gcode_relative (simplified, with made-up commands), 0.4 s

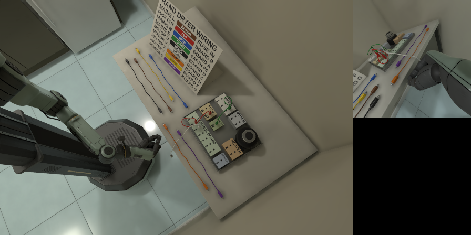R 367 -254 879, 79 35 -50, 31 -94 -18, 0, tips 17 49 148, 23 60 150, 8 53 81, -13 50 72. Base. Camera 398 -549 2045, 9 27 -96, 84 -54 -8

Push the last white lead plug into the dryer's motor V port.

G91 G1 X-40.4 Y-12.7 Z-24.2 A-6.4 B7.2 C4.2 S9.6
M100 (thumb) -2.9 -37.6 10.5
M100 (index) -6.7 39.4 10.6
M100 (middle) 0.0 -0.3 7.4
M100 (ring) 0.0 -0.4 5.7
